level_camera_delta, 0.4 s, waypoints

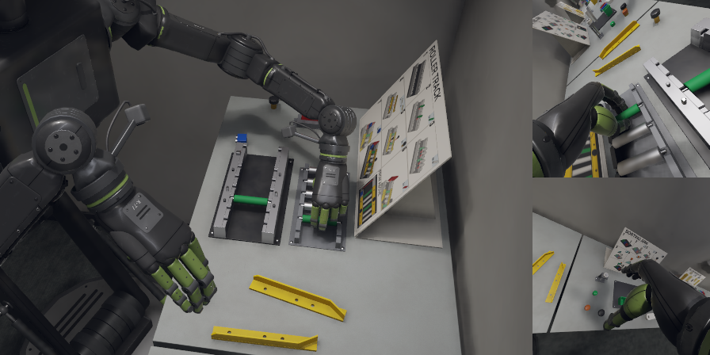R -119 618 459, 0 100 0, 88 0 -47, 96, tips 15 -12 123, 21 106 124, 4 106 125, -13 107 122, -28 104 102. L 128 965 866, -1 100 0, 14 1 99, 14, tips 15 -32 124, 23 -61 125, 6 -61 126, -10 -40 65, -22 -39 59. Base. Camera 991, 1 70 72, 100 -1 0

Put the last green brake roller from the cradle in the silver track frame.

R500500500500500500500 L498476502500500500486t501488496i500505498m500508497r500500495l501500496 B500500500
